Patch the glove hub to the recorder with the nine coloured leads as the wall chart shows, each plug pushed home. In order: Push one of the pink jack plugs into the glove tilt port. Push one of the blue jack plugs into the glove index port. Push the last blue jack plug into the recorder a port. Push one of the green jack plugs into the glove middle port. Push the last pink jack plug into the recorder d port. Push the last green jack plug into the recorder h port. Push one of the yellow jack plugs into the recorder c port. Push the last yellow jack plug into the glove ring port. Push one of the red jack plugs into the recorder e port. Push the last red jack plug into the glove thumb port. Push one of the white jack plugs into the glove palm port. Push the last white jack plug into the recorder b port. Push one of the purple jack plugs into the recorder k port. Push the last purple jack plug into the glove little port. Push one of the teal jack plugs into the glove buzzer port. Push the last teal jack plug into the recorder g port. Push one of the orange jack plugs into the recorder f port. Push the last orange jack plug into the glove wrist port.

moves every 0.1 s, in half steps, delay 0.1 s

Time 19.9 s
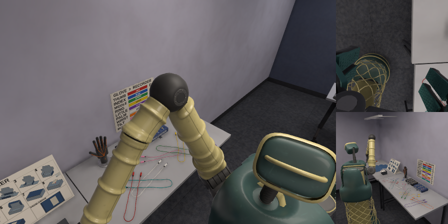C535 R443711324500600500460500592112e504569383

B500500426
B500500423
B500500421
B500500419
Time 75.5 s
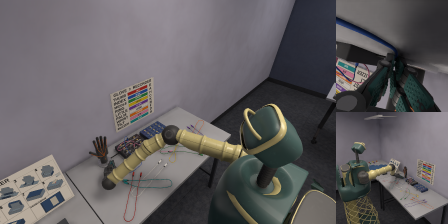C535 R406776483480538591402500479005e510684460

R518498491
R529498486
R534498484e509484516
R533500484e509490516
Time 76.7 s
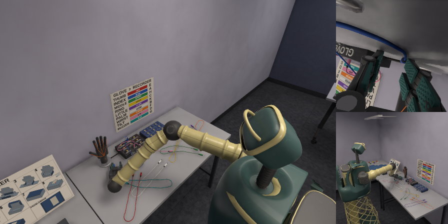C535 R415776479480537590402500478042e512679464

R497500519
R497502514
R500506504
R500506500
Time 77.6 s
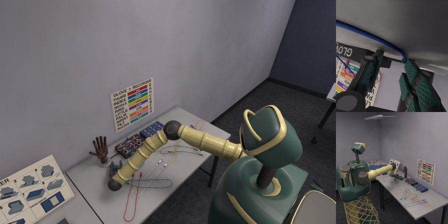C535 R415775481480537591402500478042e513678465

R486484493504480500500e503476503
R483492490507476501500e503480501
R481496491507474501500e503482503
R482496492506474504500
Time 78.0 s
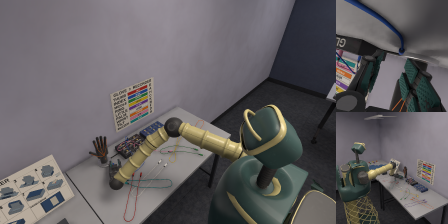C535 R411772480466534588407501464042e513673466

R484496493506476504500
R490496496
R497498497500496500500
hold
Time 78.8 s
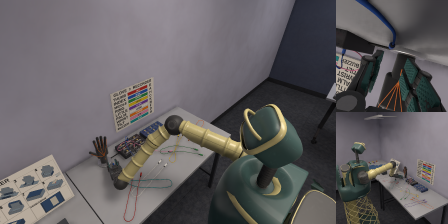C535 R409772480454530584412500452042e514672466

R498520520e501524508
R498516512
R499512503
R502508499
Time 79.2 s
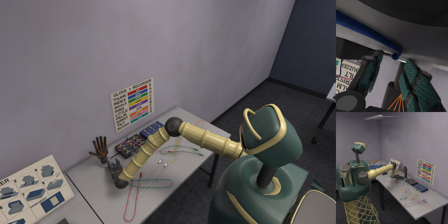C535 R408776484455530584412500453042e514676467

R502508499
hold
hold
R500506500
R500504500499500498490
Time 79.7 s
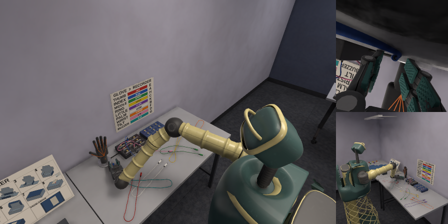C535 R409777484455529584412500453042e514676467

R500504500499500498490
R500504500499500498490
R503504501499500498467
R503504503
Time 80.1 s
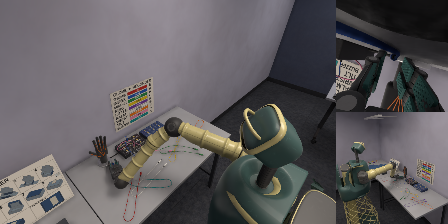C535 R408776484454530584412500452021e514676467

hold
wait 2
R501500502
R501490502
R500476500499502498500
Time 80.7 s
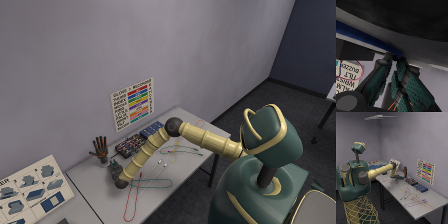C535 R409776484455530584412500452011e514675467

R501450502497506497500e508468508
R500428506492512497500e514454514
R505418517487520495500e518450517
R507412527482528492500e520450518
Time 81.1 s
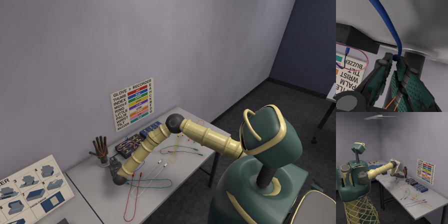C535 R409764485461535585409500458011e517665470

R513412538480530493500e525454524
R519414546478530494500e526458526
R521430552479530496500e527472528
R522446554479530496500e522488528
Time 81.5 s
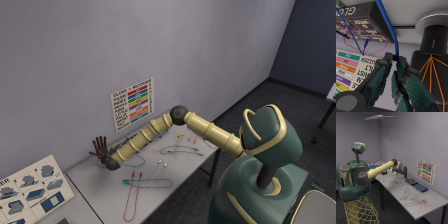C535 R412745494482550585402500479011e523657476

R523470555480530498500e517502525
R525488555480530498500e514512523
R527496554478530500500e515520526
R528500551479530502500
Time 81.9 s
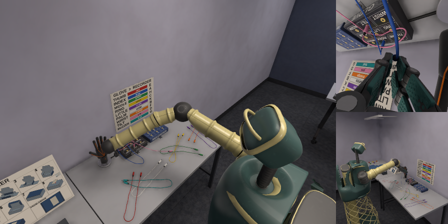C535 R418740506502564577400501502011e526659482

R528500553479530502500
R526500552480528504500
R528500553480530504500e520526527
R530502552481530506500
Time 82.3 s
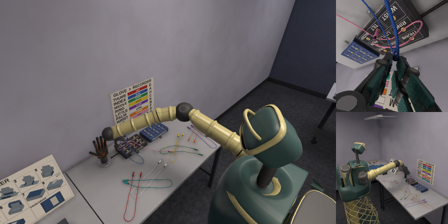C535 R424740518516575564403500524011e530663487

R530502552480530508500
R531502550480530508500
R531502548482528509500
R531502550483528511500e524520531
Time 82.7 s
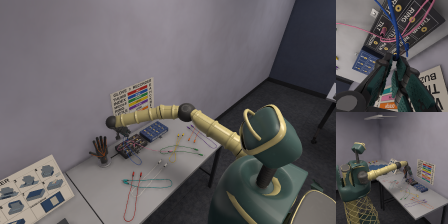C535 R430741529524585546411500546011e534667492

R532500552481530512500e528522532
R534504551481530512500e527520530
R531504548484528513500e532518530
R531502548485528515500
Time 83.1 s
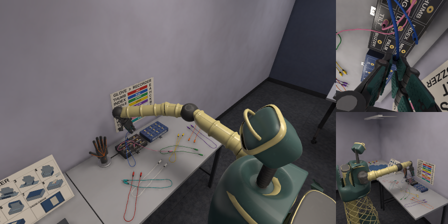C535 R437741541524593528424501565011e540671499

R532502547485530517500
R534504546487530516500
R533504545487530516500
R532502545488528518500
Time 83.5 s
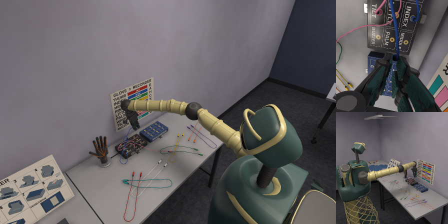C535 R444742551517598512440500580011e549673507

R532502545489528520500e555514540
R533504543489530522500
R533506543491530521500
R531504544493528520500
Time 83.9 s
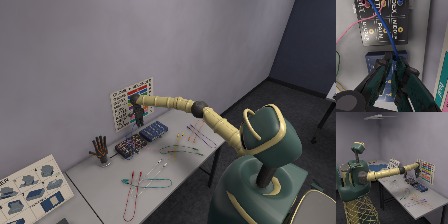C535 R452743563502600501463500593011e562675515

R530504542493528520500
R529504540494530522500
R527504534496530521500e569514532
R524506527498528520500
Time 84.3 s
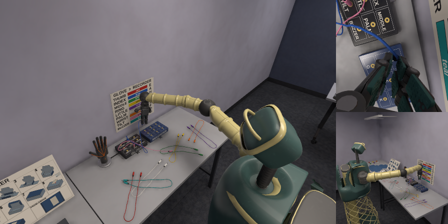C535 R458744571487599498482500598011e576677523

R516514517498528522500
R512524508499526520500
R507536501500520515500
R501544497499510509500
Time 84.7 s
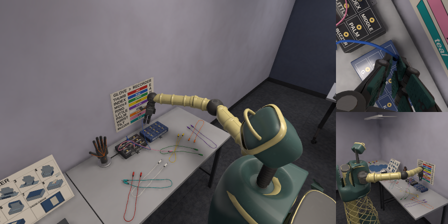C535 R461748574473596501502500600011e588680527

R502538499
R502524499
Re503512501
R498502496
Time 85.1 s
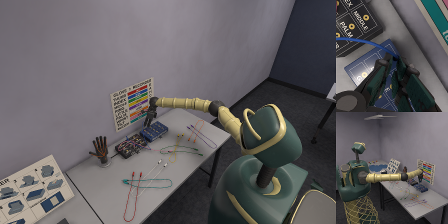C535 R462755574470595501504500600011e589683528

R497500499
hold
hold
R499508498
